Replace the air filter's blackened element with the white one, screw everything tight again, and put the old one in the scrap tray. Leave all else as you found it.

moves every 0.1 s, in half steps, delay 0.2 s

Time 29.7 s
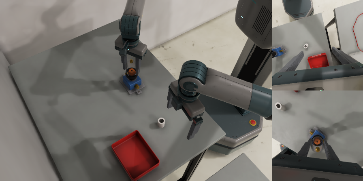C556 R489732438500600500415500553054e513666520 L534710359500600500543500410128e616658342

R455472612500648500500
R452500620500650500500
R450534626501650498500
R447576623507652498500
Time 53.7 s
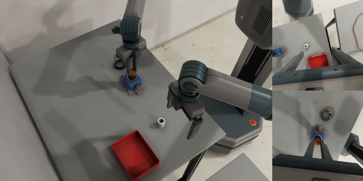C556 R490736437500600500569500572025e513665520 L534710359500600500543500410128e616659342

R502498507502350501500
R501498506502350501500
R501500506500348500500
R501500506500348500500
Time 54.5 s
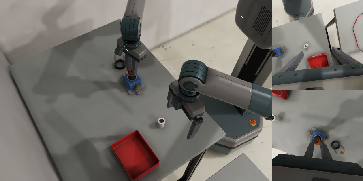C556 R490736437500600500421500562025e512668520 L534710359500600500543500410128e616659342

hold
hold
hold
R502498504500500500500
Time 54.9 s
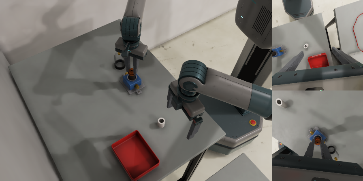C556 R490736437500600500409500542025e512667521 L533710359500600500543500410128e616659342

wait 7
R502498504500500500518
hold
hold
hold
hold
hold
R502498501
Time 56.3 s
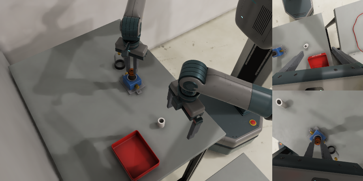C556 R490736438500600500409500542033e512668521 L534710359500600500543500410128e616659342

R502498501500532500500
R502498501500578500500
R502498504500618500500
R503498502500638500500
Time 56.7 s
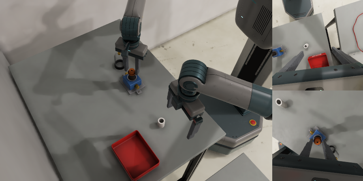C556 R490736438500600500411500545043e512668520 L534710359500600500543500410128e616659342

R503498502500646500500
R502498501500648500500
R500498503500650500500
R500498503500650500500e502494491
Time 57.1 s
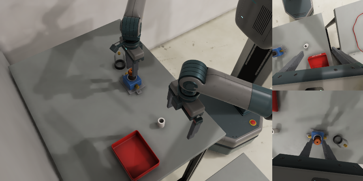C556 R490736438500600500461500592043e513667520 L534710359500600500543500410128e616659342

R502498504500650500500
R502496504500650500500
R503498502500650500500
R502498504500650500500
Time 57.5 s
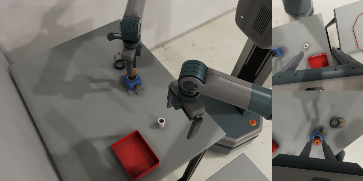C556 R490736438500600500533500594043e513666520 L534710359500600500543500410128e616658342

R500498503499650502500
R500498503499650502500e501494493
R502498501499648502500
R502498501500648500500
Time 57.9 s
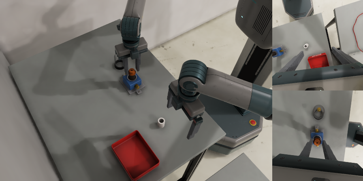C556 R490736438500600501592499538043e513665520 L534710359500600500543500410128e616658342

R503498500500648500500
R502498501500650500500e503492492
R502498501500650500500
R500498503499650502500
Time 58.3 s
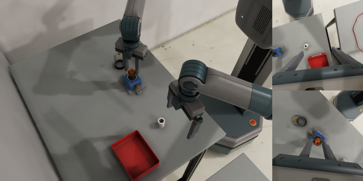C556 R490736438500600500585500448043e513663520 L534710359500600500543500410128e616658342

R502498501499650502500
R500498503500650500500
R500496503500650500500e505484491
R500496503500630500500
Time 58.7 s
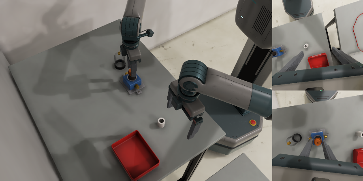C556 R490736437500600500518500402043e513661520 L534710359500600500543500410128e616659342

R500496503500600500471
R502498501500562500500
hold
R502498504500512500500
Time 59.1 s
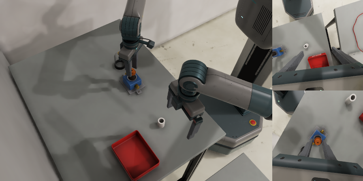C556 R490736437500600500446500416038e514659520 L534710359500600500543500410128e616659342

hold
R502498504500472500500
R502498504500426500500
R502498504500384500500
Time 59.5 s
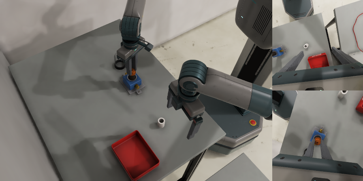C556 R489736437500600500435500424025e514658519 L534710359500600500543500410128e616659342

R502498504500362500500
R503498505500354500500
R503498505500352500500
R502498507500352500500
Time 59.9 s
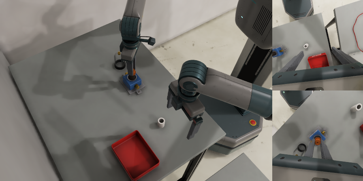C556 R489736437500600500480500402025e513660520 L534710359500600500543500410128e616659342

R502498507500352500500
R502498507500352500500
R502498507500352500500
R502498507500352500500
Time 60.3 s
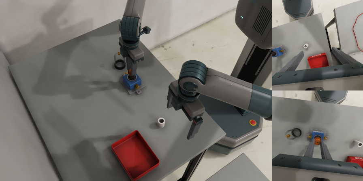C556 R490735437500600500550500414025e513662520 L534710359500600500543500410128e616659342

R502498507500352500500
R502498507500350500500e501506493
R502498507502350501500
R501498508502350501500
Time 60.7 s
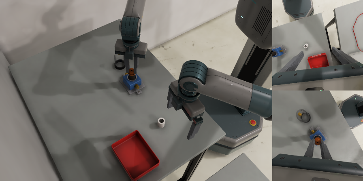C556 R490735437500600499599500489025e513664520 L534710359500600500543500410128e616659342

R501498508502352501500
R499498507502352501500
R499498507502352501500
R499498507502352501500
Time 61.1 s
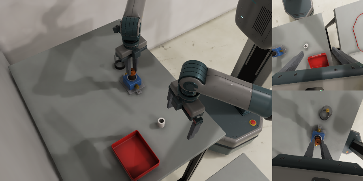C556 R490735437500600499574500567025e513665520 L534710359500600500543500410128e616659342

R499498507502352501500
R501498506502352501500
R501498506502350501500
R501498506500350500500
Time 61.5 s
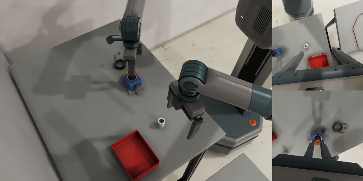C556 R490735437500600500501500600025e513667520 L534710359500600500543500410128e616659342

R499498507500352500500
R499498507500380500500
R501498506500426500500
hold
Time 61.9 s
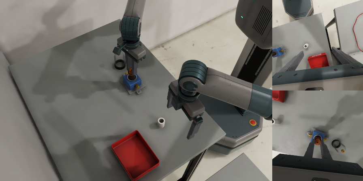C556 R490735437500600500426500567025e513668520 L534710359500600500543500410128e616659342

hold
hold
hold
R502498504
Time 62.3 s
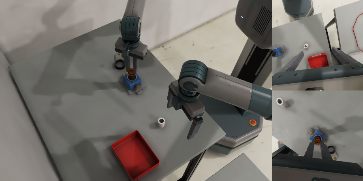C556 R490735437500600500408500540025e512668520 L534710359500600500543500410128e616659342

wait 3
R502498504500500500518
hold
hold
R502498501
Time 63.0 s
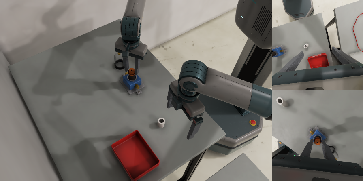C556 R490735438500600500408500540043e512668520 L534710359500600500543500410128e616659342

R502498501500506500500
R502498501500542500500
R500498503500588500500
R500498503500626500500
R503498502500642500500
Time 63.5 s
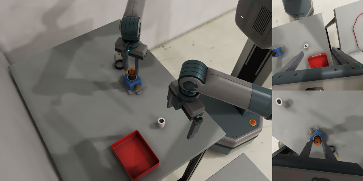C556 R490735438500600500411500545043e513668520 L534710359500600500543500410128e616659342

R503498502500648500500
R503498502500650500500
R500498503500650500500
R500498503500650500500
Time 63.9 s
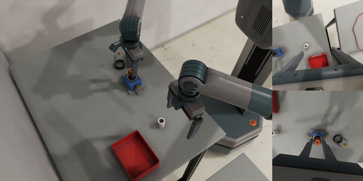C556 R490735438500600500464500593043e513668520 L534710359500600500543500410128e616659342

R500498503500650500500
R502498501500650500500e502492494
R502498501500650500500
R502496501500650500500
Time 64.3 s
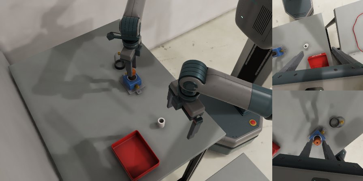C556 R490735438501600500546500589043e513668520 L534710359500600500543500410128e616659342

R502498501500650500500
R502498501500650500500
R502498501500650500500
R502498501500650500500
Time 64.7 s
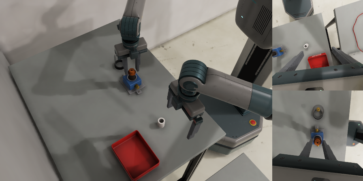C556 R490735438501600500597499525043e513666520 L534710359500600500543500410128e616658342

R502498504502650501500
R502498504502650501500
R502498504502650501500
R503498502499650502500e502488494
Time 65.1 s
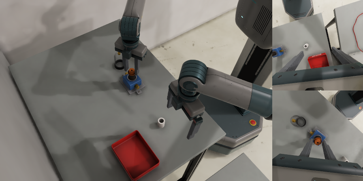C556 R490735437501600500583499444043e513665520 L534710359500600500543500410128e616659342

R502498501499652502500
R502498501499652502500
R500498503500648500500
R502498504500624500500
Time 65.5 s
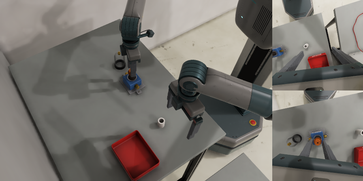C556 R490735437500600500513500401043e513663520 L534710359500600500543500410128e616659342

R500498503500592500471
R500498503500556500500
hold
hold
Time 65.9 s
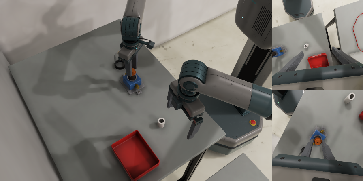C556 R490735437500600500448500414038e513661520 L534710359500600500543500410128e616659342

R503496502500500500500
R502496501500464500500
R502498501500418500500
R502496501500378500500
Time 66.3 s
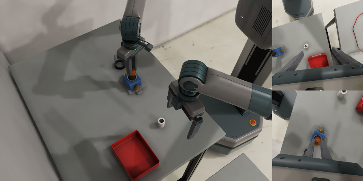C556 R489735437500600500434500425024e513661520 L534710359500600500543500410128e616659342

R503496502500360500500
R502496504500354500500
R502496504500352500500
R502496504500352500500
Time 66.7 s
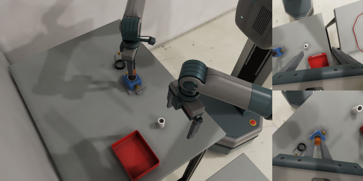C556 R489735437500600500473500404024e513663520 L534710359500600500543500410128e616659342

R503496505500352500500
R502496504500352500500
R502496504501352498500e501508488
R502496504500352500500
